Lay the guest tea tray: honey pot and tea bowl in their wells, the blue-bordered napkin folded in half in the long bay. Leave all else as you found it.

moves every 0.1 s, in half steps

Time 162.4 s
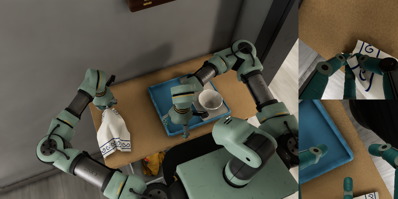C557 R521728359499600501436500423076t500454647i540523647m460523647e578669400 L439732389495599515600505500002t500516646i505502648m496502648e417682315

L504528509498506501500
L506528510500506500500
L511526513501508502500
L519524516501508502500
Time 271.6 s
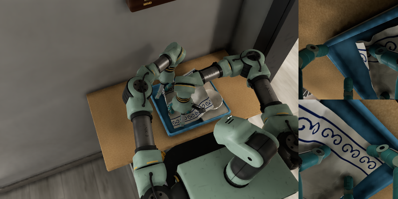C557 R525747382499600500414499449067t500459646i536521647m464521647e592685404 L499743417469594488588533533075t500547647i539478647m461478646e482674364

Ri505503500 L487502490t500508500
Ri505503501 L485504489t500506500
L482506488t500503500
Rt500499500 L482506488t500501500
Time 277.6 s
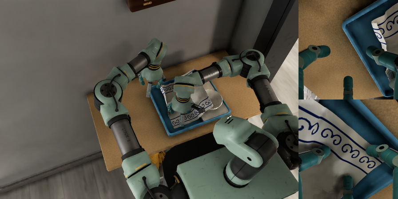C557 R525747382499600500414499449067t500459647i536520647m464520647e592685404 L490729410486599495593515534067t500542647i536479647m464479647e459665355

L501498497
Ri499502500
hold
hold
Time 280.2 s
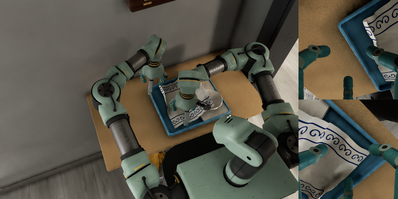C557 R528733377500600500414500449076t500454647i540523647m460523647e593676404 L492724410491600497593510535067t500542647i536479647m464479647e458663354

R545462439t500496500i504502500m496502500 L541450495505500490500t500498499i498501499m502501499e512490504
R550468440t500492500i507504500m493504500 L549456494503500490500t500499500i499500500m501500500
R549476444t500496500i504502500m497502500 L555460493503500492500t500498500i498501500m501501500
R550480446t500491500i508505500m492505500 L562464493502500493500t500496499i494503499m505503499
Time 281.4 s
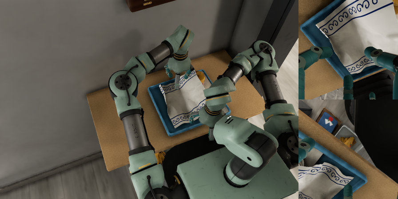C557 R549725355501600500414501449118t500433647i558533647m442533647e596674404 L523712409500600500594501535061t500538647i533481647m467481646e472658359

L565498496t500498500i498501500m502501500
L565498496t500499500i500501500m501500500
L569496495
L569496496i501500500
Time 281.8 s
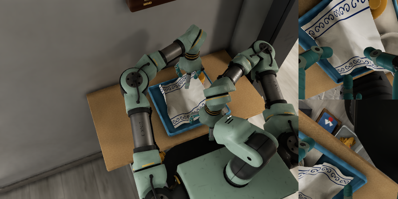C557 R549725355501600500414501449118t500433647i558533647m442533647e596674404 L534712408500600500594501535059t500537647i533482647m468481646e481658361

L568496497
L557498497
L544498498
L526498496
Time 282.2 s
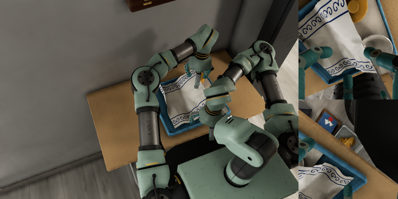C557 R549725355501600500414501449118t500433647i558533647m442533647e596674404 L543712408499600500594501535059t500537647i533481647m468481646e490658362

hold
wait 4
R499498496
hold
hold
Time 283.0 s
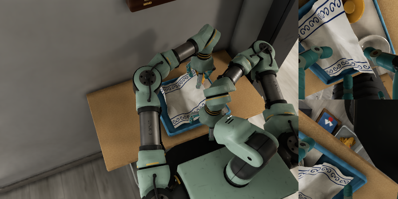C557 R549725355501600500414501449118t500433647i558533647m442533647e596674404 L544712408500600500594500535059t500537647i533481647m468481646e491658363

hold
L501502497
R499496496 L504506499
L506510500
L506510500e507520506
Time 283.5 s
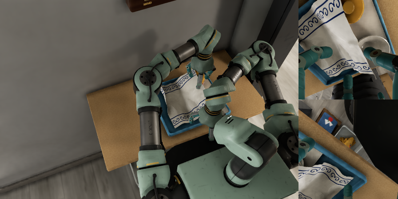C557 R549725355501600500414501449118t500433647i558533647m442533647e596674404 L545713408500600500594500535059t500537647i533481647m468481646e492658363

L504510500
L504510499
L504512499
L506512498
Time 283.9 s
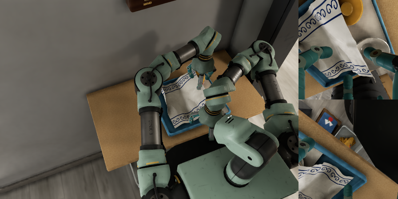C557 R549725355501600500414501449118t500433647i558533647m442533647e596674404 L546715409500600500594500535059t500537647i533481647m468481646e492661364

L506512498
L504512499
L504512499
L502512499
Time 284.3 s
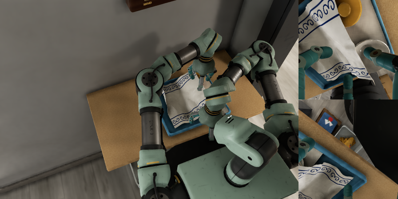C557 R549725355501600500414501449118t500433647i558533647m442533647e596674404 L547717409500600500594500535059t500537647i533481647m468481646e493662364

L502512499
L501512497
L501512497
L503512497
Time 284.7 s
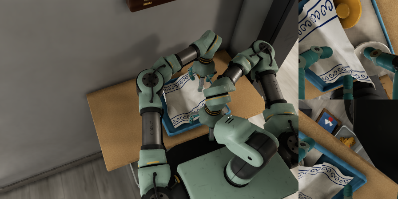C557 R549725355501600500414501449118t500433647i558533647m442533647e596674404 L547720409500600500594500535059t500537647i533481647m468481646e494664364

L501512497
L501514497501500497500
L499514498
L499514498
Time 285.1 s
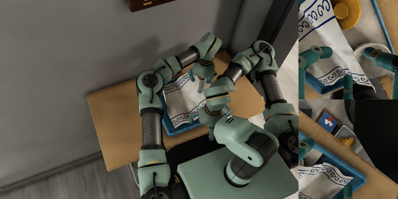C557 R549725355501600500414501449118t500433647i558533647m442533647e596674404 L548722409500600500594500535059t500537647i533481647m468481646e493666365

L499512498
L499512498
L499512496
L499514496
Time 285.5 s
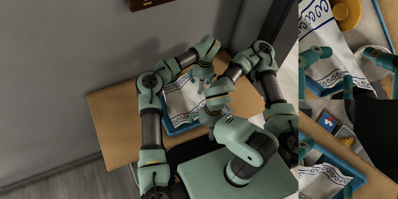C557 R549725355501600500414501449118t500433647i558533647m442533647e596674404 L548725410501600500594499535059t500537647i533481647m468481646e493668365

L499514496
L499514498
L499512498
L499512496
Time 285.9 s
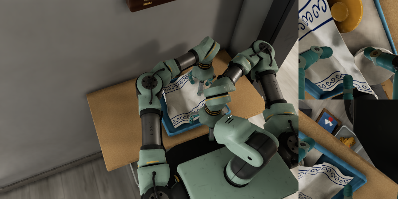C557 R549725355501600500414501449118t500433647i558533647m442533647e596674404 L548727410501600500594499535059t500537647i533481647m468481646e493670365

L499512496
L499512496
L499512496
L500508496
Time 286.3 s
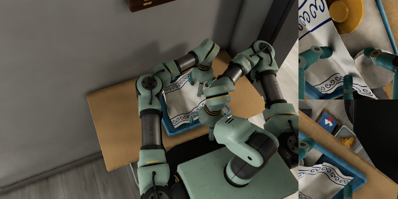C557 R549725355501600500414501449118t500433647i558533647m442533647e596674404 L548730410501600500594499535059t500537647i533481647m468481646e492671366

hold
hold
hold
L496500500499500503500t500504500i503498500m496498500
L493502503500500504500
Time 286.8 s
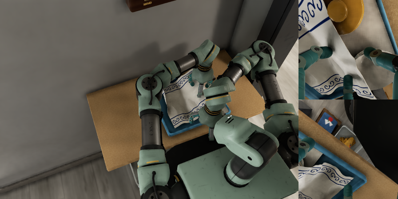C557 R549725355501600500414501449118t500433647i558533647m442533647e596674404 L548731409501600500594499535060t500538647i533481647m467481646e493672366

L490506506498500507500t500509500i507495500m492496500
L488506507498500507500t500504500i503498500m497499500
L484506504498500507500t500507500i506496500m494497500
L481504501498500507500t500502500i503498500m498499500
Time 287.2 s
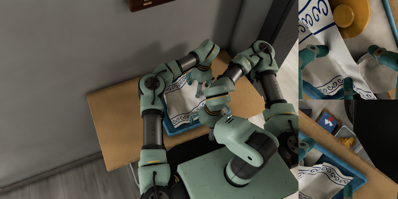C557 R549725355501600500414501449118t500433647i558533647m442533647e596674404 L546732411497600499594503535073t500545647i538478647m462478646e495671366

L477502496t500502500i502499500
L476498492t500496500i497502500m503502500
L474496489i495503500m505503500
L473494487t500497500i497502500m503501500
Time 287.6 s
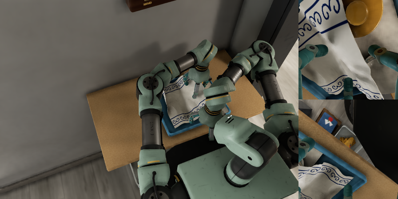C557 R549725355501600500414501449118t500433647i558533647m442533647e596674404 L542732410495600498594506535072t500544647i538478647m462478646e492671365

L478492487t500495500i496503500m504502500
L482490488501500497500t500495500i496503500m504502500
L487486488502500495500t500495500i496502500
L489484489502500493500t500492500i493504500m507504500
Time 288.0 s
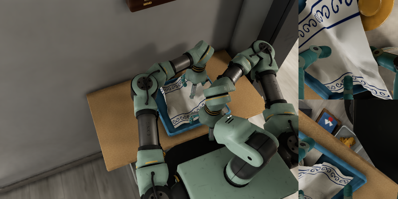C557 R549725355501600500414501449118t500433647i558533647m442533647e596674404 L539731409496600499594505535062t500539647i534481647m466480647e487670365

L490484491502500493500t500495500i495502500m504503500
L493484492502500493500t500492500i493504500m507504500
L495486493
L498486494t500491500i493504500m507504500
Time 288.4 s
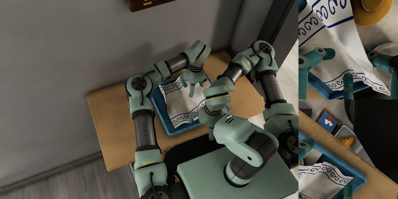C557 R549725355501600500414501449118t500433647i558533647m442533647e596674404 L538729408499600500594501535047t500531647i527484647m472484647e484670364

L499488496t500495500i495503500m504502500
L500488496t500492500i493504500m507504500
L500488496m506504500
L502488495t500491500i493504500m507504500
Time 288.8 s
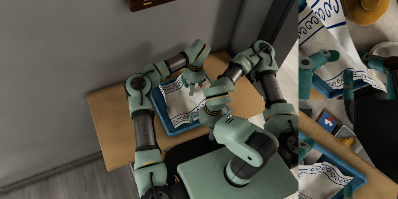C557 R549725355501600500414501449118t500433647i558533647m442533647e596674404 L538728408500600500594500535034t500524647i522488647m478487647e483669364

L502488495t500495500m506504500
L502488495t500495500i495503500
L502488495t500495500i495503500m505503500
L504490494t500495500i495503500m505502500
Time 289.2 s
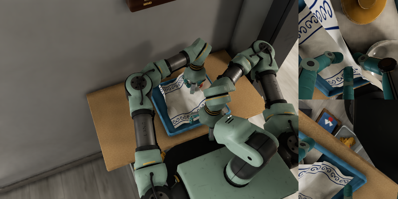C557 R549725355501600500414501449118t500433647i558533647m442533647e596674404 L539726407500600500594500535019t500517647i516491647m484491647e484668364

L504492494t500495500i495503500m505502500
L505494496t500494500i495503500m505503500
L501494497t500495500i495503500m505503500
Lt500494500i495503500m505503500
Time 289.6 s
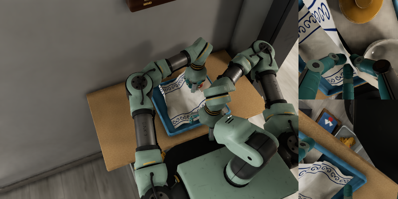C557 R549725355501600500414501449118t500433647i558533647m442533647e596674404 L540725407500600500594500535005t500509647i510494647m490494647e484667364

Lt500494499i494503499m505503499
Lt500494499i494504499m506503499
Lt500493499i493504499m506504499
Lt500497499i497502499m507505499
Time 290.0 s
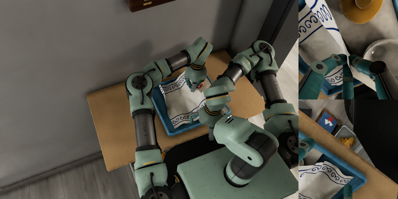C557 R549725355501600500414501449118t500433647i558533647m442533647e596674404 L540725407500600500594500535001t500508649i508495649m492495649e484667364

Lt500495498i494504497m505504498
Lt500488494i487508492m512508492
Lt500483491i481511488m517511488
Lt500481490i477513485m520513485
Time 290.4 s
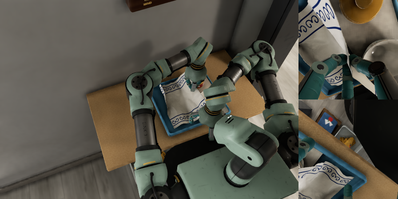C557 R549725355501600500414501449118t500433647i558533647m442533647e596674404 L540725407500600500594500535000t500507649i507495649m494495649e484667364

Lt500481489
hold
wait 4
L493496494501500497500
L488494492502500495500
